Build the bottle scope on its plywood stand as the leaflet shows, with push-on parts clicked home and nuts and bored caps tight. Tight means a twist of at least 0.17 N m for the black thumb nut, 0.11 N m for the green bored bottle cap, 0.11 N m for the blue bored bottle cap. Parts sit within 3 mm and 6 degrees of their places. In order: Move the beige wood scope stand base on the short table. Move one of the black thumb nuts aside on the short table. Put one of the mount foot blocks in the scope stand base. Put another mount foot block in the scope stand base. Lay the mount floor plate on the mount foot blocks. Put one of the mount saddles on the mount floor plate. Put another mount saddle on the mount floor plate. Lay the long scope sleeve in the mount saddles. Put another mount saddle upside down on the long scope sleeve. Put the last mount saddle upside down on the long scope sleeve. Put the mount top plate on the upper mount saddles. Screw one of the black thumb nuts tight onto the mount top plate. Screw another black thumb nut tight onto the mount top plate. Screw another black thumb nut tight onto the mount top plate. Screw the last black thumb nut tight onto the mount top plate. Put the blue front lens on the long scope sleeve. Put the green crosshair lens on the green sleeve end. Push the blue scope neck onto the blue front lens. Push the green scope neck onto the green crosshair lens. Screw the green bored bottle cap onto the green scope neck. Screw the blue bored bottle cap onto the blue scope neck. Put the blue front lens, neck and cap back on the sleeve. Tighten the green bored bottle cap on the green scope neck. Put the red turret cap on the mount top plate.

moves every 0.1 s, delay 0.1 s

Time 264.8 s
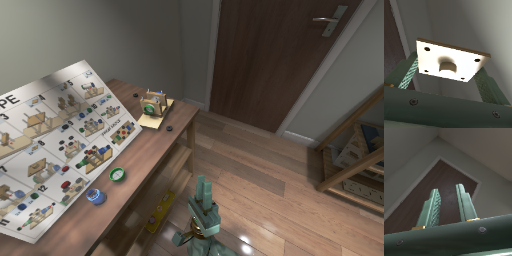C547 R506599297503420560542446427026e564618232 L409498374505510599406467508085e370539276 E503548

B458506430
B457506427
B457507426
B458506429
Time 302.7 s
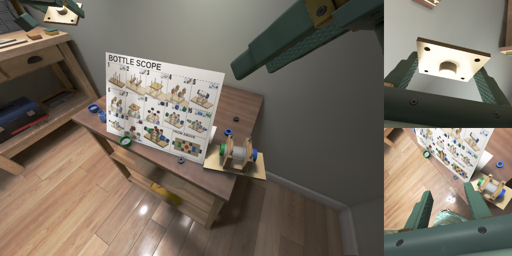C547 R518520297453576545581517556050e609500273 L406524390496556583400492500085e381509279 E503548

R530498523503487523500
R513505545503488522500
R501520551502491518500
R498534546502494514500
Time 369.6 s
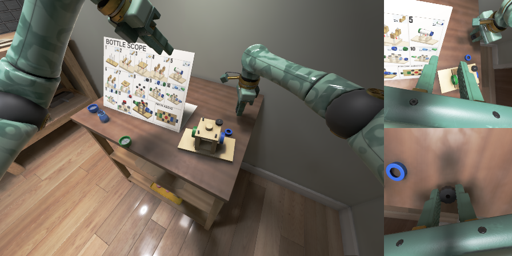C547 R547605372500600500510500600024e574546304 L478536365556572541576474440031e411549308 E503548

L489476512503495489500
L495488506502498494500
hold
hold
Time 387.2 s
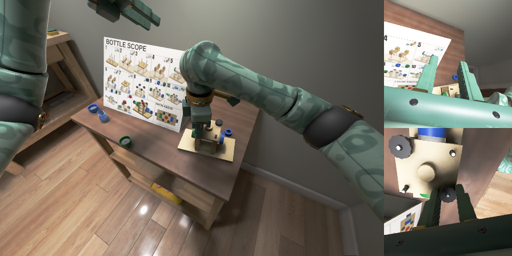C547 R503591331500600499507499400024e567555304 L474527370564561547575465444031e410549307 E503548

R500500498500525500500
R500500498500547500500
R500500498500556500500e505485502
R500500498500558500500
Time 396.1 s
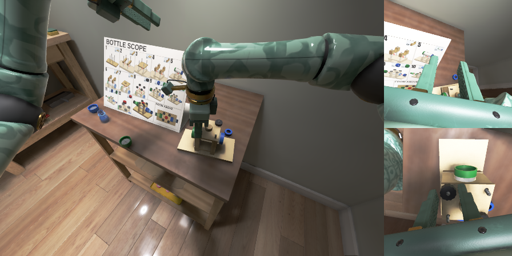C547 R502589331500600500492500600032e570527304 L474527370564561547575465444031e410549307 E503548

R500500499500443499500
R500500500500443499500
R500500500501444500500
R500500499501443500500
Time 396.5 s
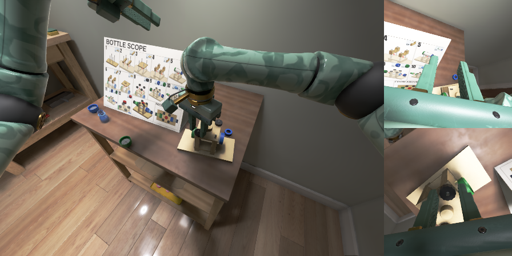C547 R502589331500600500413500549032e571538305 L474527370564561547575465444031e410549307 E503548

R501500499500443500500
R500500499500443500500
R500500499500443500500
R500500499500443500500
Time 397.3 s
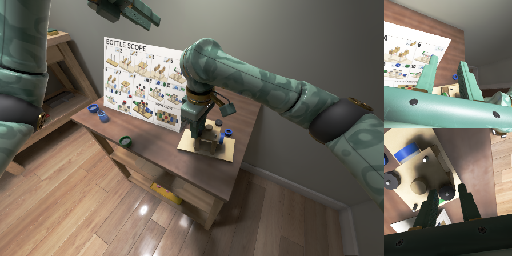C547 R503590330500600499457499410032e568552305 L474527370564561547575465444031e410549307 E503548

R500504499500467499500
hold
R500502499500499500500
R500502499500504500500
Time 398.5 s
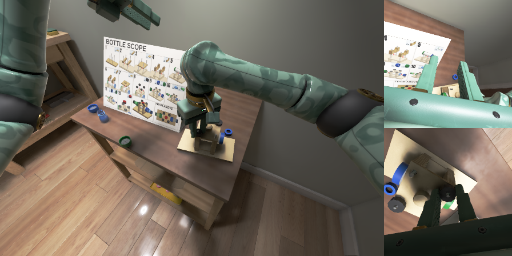C547 R503591331500600500405500470024e570544305 L474527370564561547575465444031e410549307 E503548

R499502498499558501500
R499501498499559500500
R499501498499559500500
R499501498499558501500
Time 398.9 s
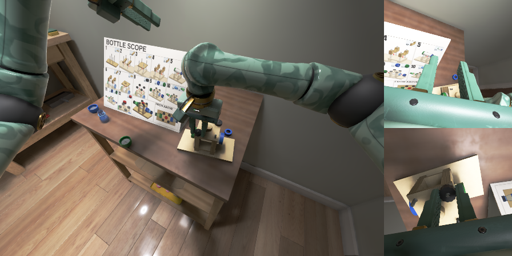C547 R503591331500600501410500544024e571539305 L474527370564561547575465444031e410549307 E503548

R499501498500559501500
R498501499500560500500
R498501499499558501500
R499501499500558501500
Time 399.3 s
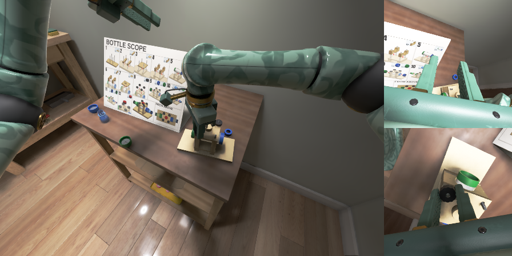C547 R503591331501600501476499597024e570530305 L474527370564561547575465444031e410549307 E503548

R500501499500559500500
R499501499500559500500
R499501499500558500500
R499501499500554501500
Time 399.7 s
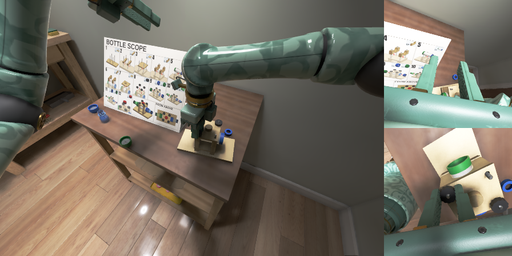C547 R503592331501600501560499580023e568521304 L474527370564561547575465444031e410549307 E503548

R499501499500533501500
R499501498500512500500
hold
hold
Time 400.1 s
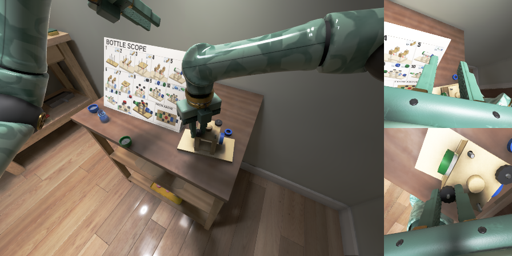C547 R503592331501600501592499540023e566516302 L474527370564561547575465444031e410549307 E503548

R499501499500500501515
R499501499500500501509
R500500499500500500500
hold
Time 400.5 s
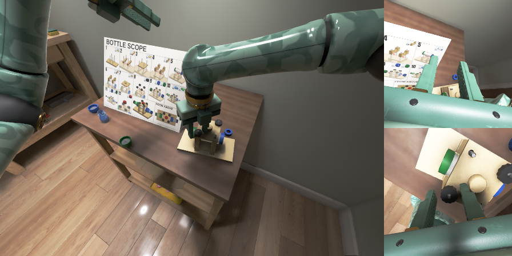C547 R502592331501600500592499540032e566516302 L474527370564561547575465444031e410549307 E503548

R500498500500496500500
R500496499500477500500
R501494499500456500500
R501495499500447500500
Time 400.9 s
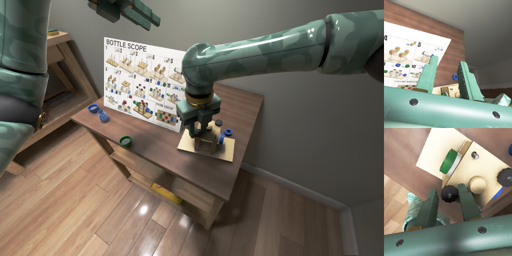C547 R503591330501600500579499561032e568519303 L474527370564561547575465444031e410549307 E503548

R500497499500445500500
R499498500500445500500
R500499500501445499500
R500500499501445499500
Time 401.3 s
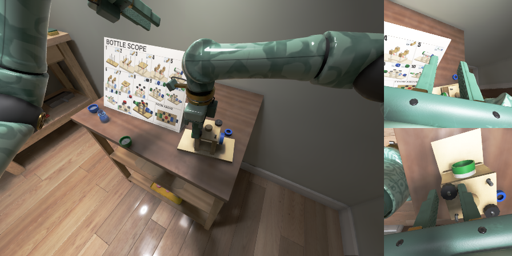C547 R502589330500600500508500600032e570528305 L474527370564561547575465444031e410549307 E503548

R500500499500445500500
R500500499500445500500
R500500499501445500500
R500500499500445500500
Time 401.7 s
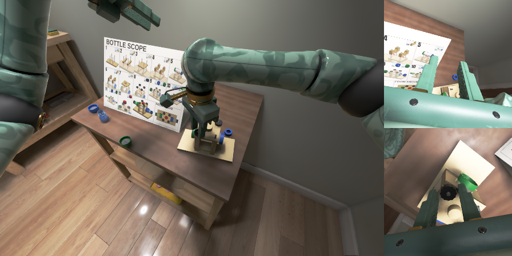C547 R502590330499600500431500573032e571536305 L474527370564561547575465444031e410549307 E503548

R500500499500445499500
R500500499501445500500
R500500500500445500500
R501500500500446500500
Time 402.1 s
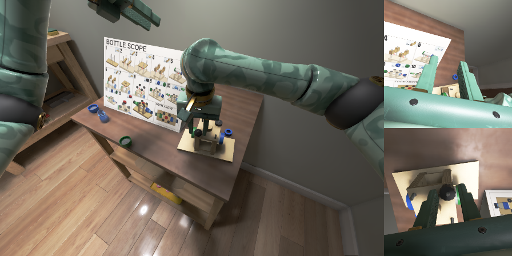C547 R502590330499600500400499507032e571542305 L474527370564561547575465444031e410549307 E503548

R500500499500446500500
R500501499501445500500
R500502499501445500500
R500504499500446500500
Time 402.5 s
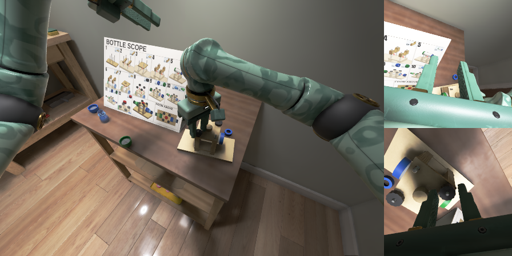C547 R503590330500600499428499431032e569550305 L474527370564561547575465444031e410549307 E503548

R500506499500449499469e492523497
R500504499500468500500
R500501499500489500500
hold
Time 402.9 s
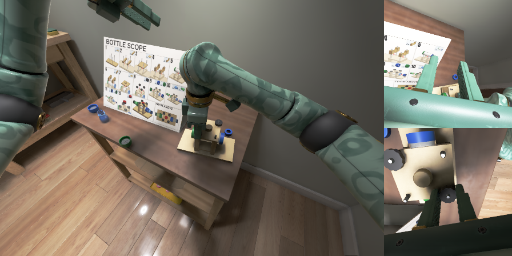C547 R503591330500600499488499401024e566558304 L474527370564561547575465444031e410549307 E503548

R499501499500505500500
R499501499500523500500
R500501499500543500500
R500501499500552500500
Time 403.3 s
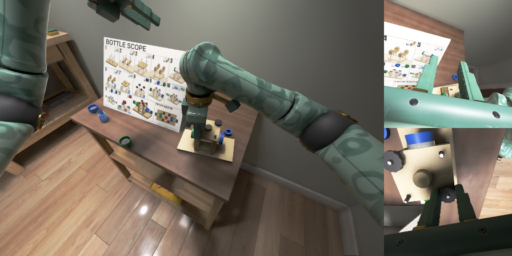C547 R502591330500600500468500405024e567555304 L474527370564561547575465444031e410549307 E503548

R500501499500554500500
R500501499499554500500
R500500498499554500500e504485501
R500500498500554500500
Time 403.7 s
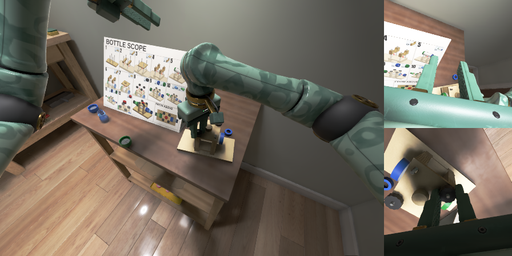C547 R503591330500600499409499458023e570547305 L474527370564561547575465444031e410549307 E503548

R499500499500553500500
R499500499500553500500
R499500499500553500500
R500500499500552500500
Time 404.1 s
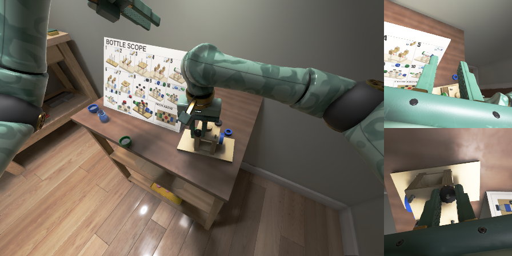C547 R502592330500600500404500527023e571542306 L474527370564561547575465444031e410549307 E503548

R500500499500552501500
R499500499500553501500
R499500499500553500500
R499500499500553500500
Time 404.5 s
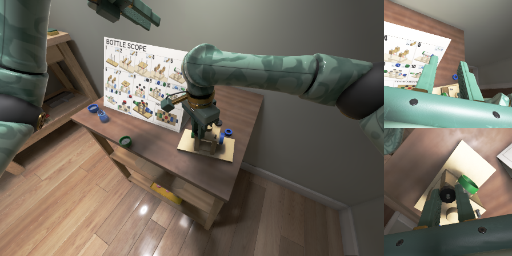C547 R503592330500600500452500588023e571534305 L474527370564561547575465444031e410549307 E503548

R499500499500553500500
R499500499500553501500
R499500499500552501500
R499500499500552500500
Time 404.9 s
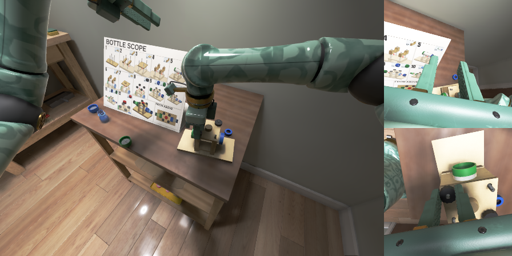C547 R503592330501600501531499595023e569525304 L474527370564561547575465444031e410549307 E503548

R499500499500548500500
R499500499500531500500
hold
hold
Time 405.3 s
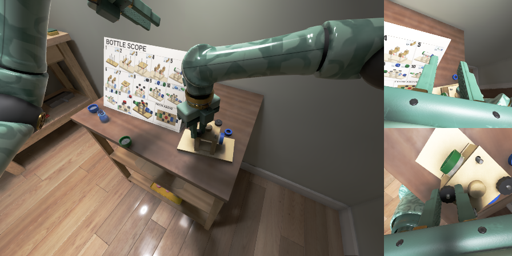C547 R503592330501600500583499556023e567519303 L474527370564561547575465444031e410549307 E503548

hold
R499500499500500501514
R499500499500500501509
hold
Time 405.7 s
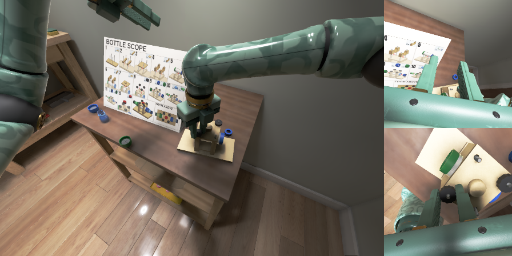C547 R503592330501600500583499555032e567519303 L474527370564561547575465444031e410549307 E503548

hold
R500497499500488500500
R500494499500467500500
R500494499500453500500
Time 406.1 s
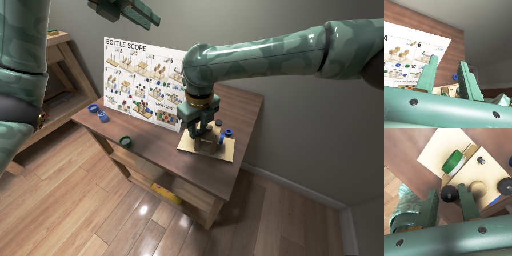C547 R502591330500600500575500566032e568519303 L474527370564561547575465444031e410549307 E503548

R500495500501449500500
R500498500501448500500
R500501499500448499500
R500503500500448499500
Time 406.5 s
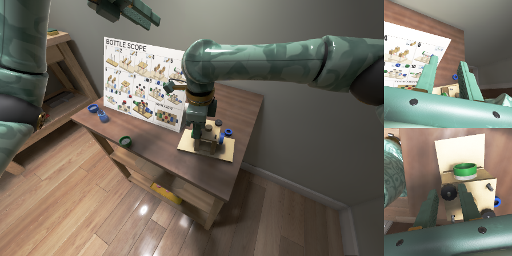C547 R502590330500600500507500600032e570526304 L474527370564561547575465444031e410549307 E503548

R500505500500449500500
R501505499501461500469
R501503499501481500500
hold
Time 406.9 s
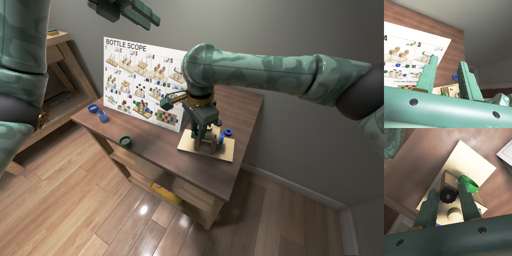C547 R502592330500600500445499584022e571535305 L474527370564561547575465444031e410549307 E503548

hold
hold
R500502500
R500503500500508500500
R500503500500522500500
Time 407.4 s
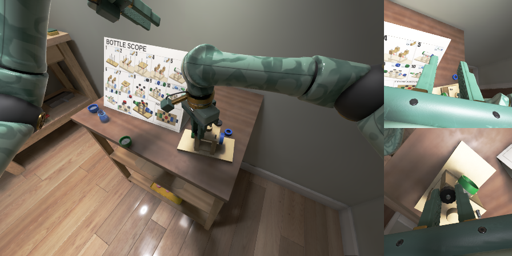C547 R502592330500600500445499584022e571536306 L474527370564561548575465444031e410549308 E503548

R500503500500532500500
R500503499500535500500
R500503499500528500500
R500503499500514500500
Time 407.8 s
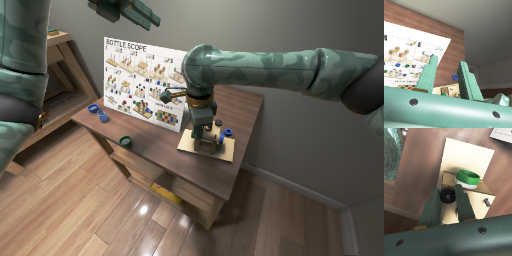C547 R502592330500600501489499599023e570531305 L474527370564561547575465444031e410549307 E503548

hold
R500503499499502500500
hold
hold
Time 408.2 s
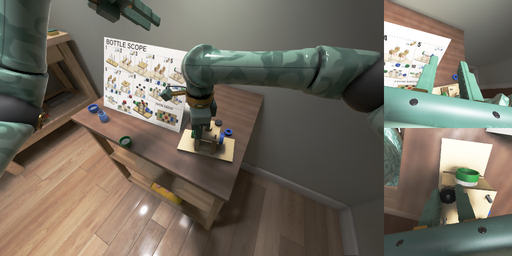C547 R502592330500600501492499600023e570530305 L474527370564561547575465444031e410549307 E503548

R500503499500501500514
R500503499500501500509
hold
hold
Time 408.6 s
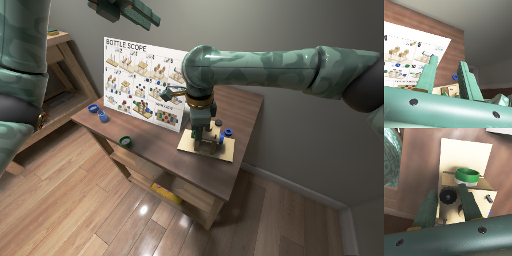C547 R502592330500600501493499600032e570530305 L474527370564561547575465444031e410549307 E503548

hold
hold
R500494499 L495499496499500500500
R500485499 L488500492498499499500
R500472499 L478499484497497498500
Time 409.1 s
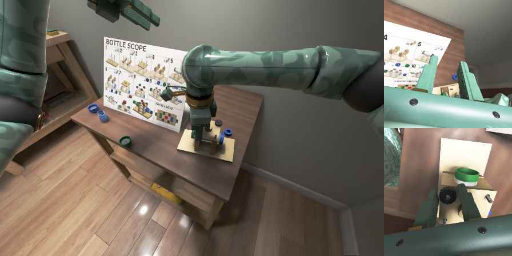C547 R502591330500600501493499600031e570530305 L473527369564561547575465444031e409549307 E503548

R499465498 L470499478496496497500
R499470498 L465499475496496497500
R500480499 L466500476496496497500
R501490500 L475500483496497498500
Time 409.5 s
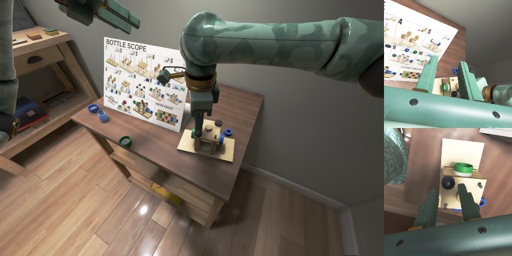C547 R502579330500600501494499600031e570522304 L461527361563561548577459450031e397551301 E503548

R500496500 L485500489497499498500
L493500494
hold
hold
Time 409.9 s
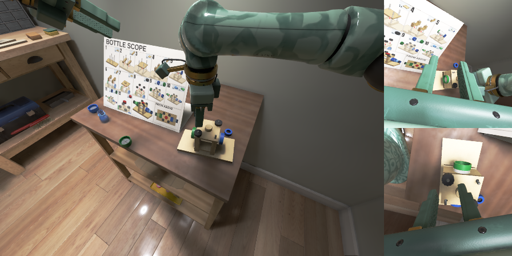C547 R502576330500600501494499600031e570520303 L453527356564561547577455454031e390551296 E503548

hold
hold
B500502498
B499506496
B499509494
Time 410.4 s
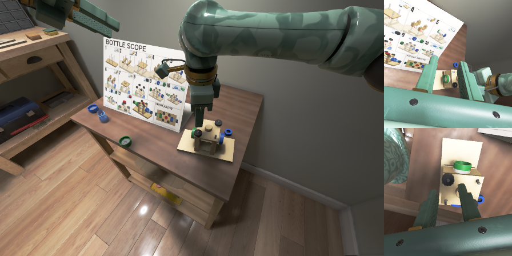C547 R502576330500600501494500600031e570520303 L453527356564561547577455454031e390551296 E503548

B499512492
B498515490
B498518488
B498520486
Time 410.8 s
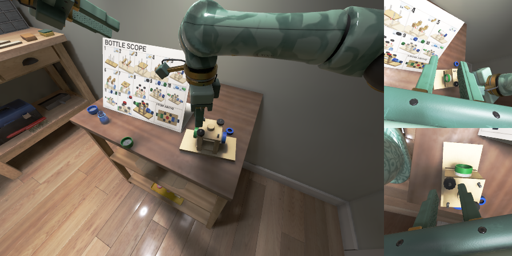C547 R502576330500600501494499600031e570520303 L453527356564561547577455454031e390551296 E503548

B497523484
B497527483
B497529481
B497532479
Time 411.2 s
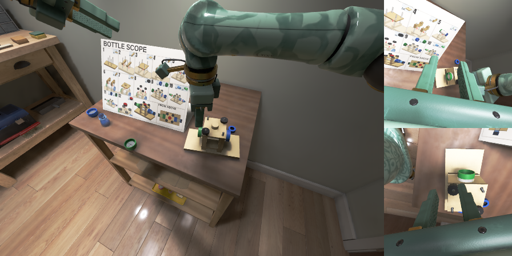C547 R502576330500600501494499600031e571520304 L453527356564561547577455454031e391551295 E503548

B496534477
B496537475
B496539474
B496542472
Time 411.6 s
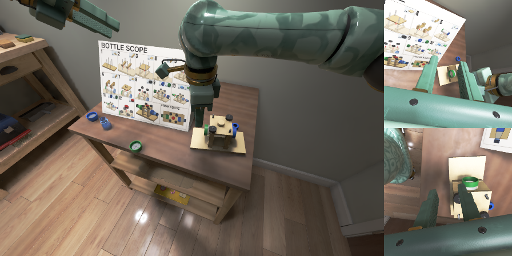C547 R502576330500600501494499600031e571520304 L453527356564561547577455454031e391551295 E503548

B496544471
B496546469
B495548468
B495550467
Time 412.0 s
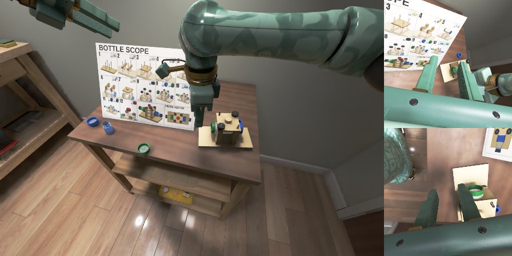C547 R502576330500600501494499600031e570520303 L453527356564561547577455454031e390551296 E503548

B495552465
B495554464
B495556463
B495557462
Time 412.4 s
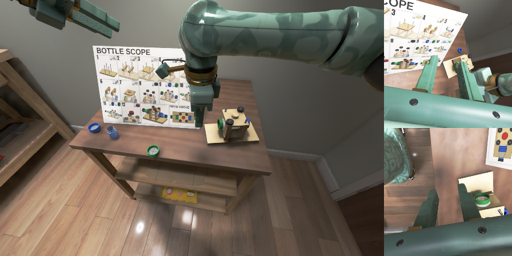C547 R502576330500600501494499600031e570520303 L453527356564561547577455454031e390551296 E503548

B495557462
B495558461
B495560460
B495561460
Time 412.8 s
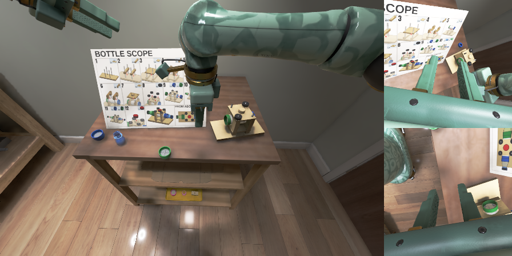C547 R502576330500600501494499600031e570520303 L453527356564561547577455454031e390551296 E503548

B495561459
B494561459
B494562459
B495562459
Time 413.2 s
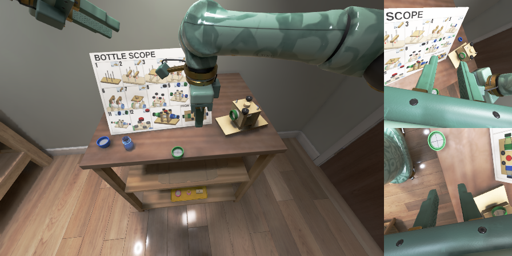C547 R502576330500600501494499600031e570520303 L453527356564561547577455454031e390551296 E503548

B495563458
B495563458
B494562458
B494561459
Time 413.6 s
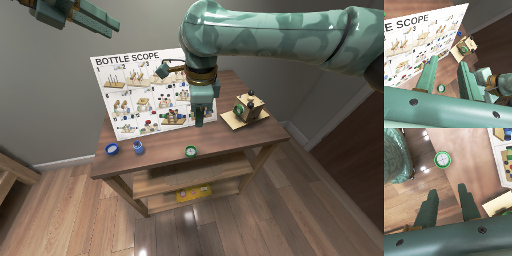C547 R502576330500600501494499600031e572520305 L453527356564561547577455454031e392551295 E503548

B495562459
R500500500 B495561460
B495560460
B495559460
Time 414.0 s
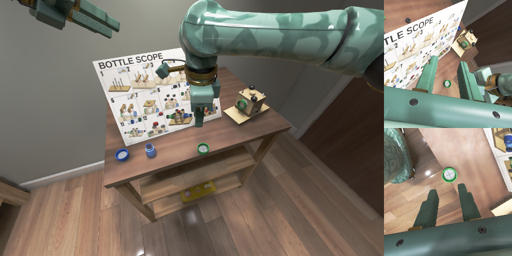C547 R502576330500600501494500600031e572520304 L453527356564561547577455454031e392551294 E503548

B495558461
B495556463
B495555464
B495554464
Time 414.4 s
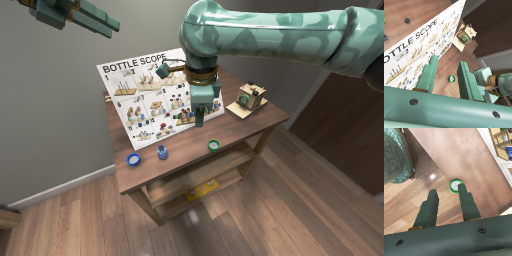C547 R502576330500600501494499600031e570520303 L453527356564561547577455454031e390551296 E503548

B495552465
B495550466
B495548468
B495546470
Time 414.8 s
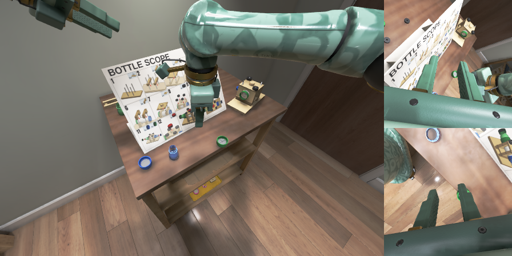C547 R502576330500600501494499600031e570520303 L453527356564561547577455454031e390551296 E503548

B496545470
B496543471
B496540473
B496537476
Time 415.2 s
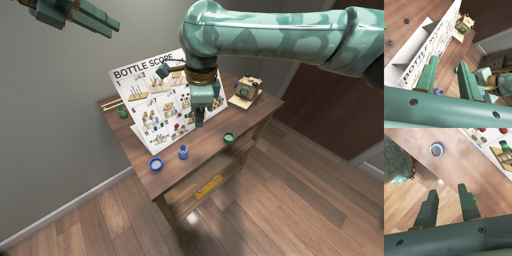C547 R502576330500600501494499600031e570520303 L453527356564561547577455454031e390551296 E503548

B496535477
B497532478
B497530480
B497527482
